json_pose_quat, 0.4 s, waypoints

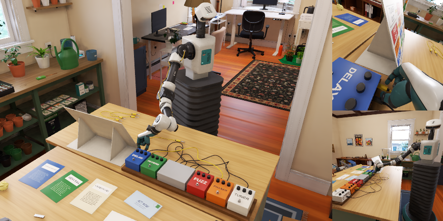R 369 -665 47, 20 -25 -95, -88 -47 -7, 10, tips 16 29 124, 15 65 126, 6 43 72, -10 40 64, -21 39 58. Base. Camera 1611 -1224 1051, -76 44 -48, 50 87 0
{"arm": {"position": [0.369, -0.665, 0.047], "rotation": [0.052, 0.843, -0.513, 0.153], "gripper": 0.010, "thumb": [0.016, 0.029, 0.124], "index": [0.015, 0.065, 0.126], "middle": [0.006, 0.043, 0.072], "ring": [-0.010, 0.040, 0.064], "little": [-0.021, 0.039, 0.058]}, "base": [0.000, 0.000, 0.000]}

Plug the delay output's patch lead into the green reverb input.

{"arm": {"position": [0.364, -0.629, 0.078], "rotation": [0.040, 0.877, -0.451, 0.161], "gripper": 0.009, "thumb": [0.016, 0.030, 0.124], "index": [0.015, 0.064, 0.125], "middle": [0.006, 0.044, 0.074], "ring": [-0.010, 0.040, 0.066], "little": [-0.021, 0.039, 0.059]}}
